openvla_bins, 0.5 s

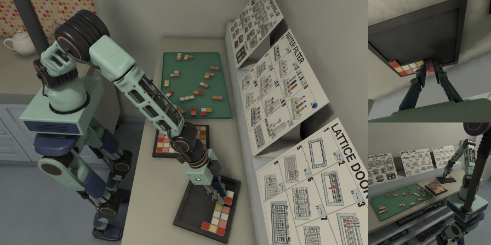R 122 244 847, 43 72 54, 33 -68 65, 24. Base. Camera 835, 1 -69 -73

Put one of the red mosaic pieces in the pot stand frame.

127 132 132 128 128 128 30 128 128 128
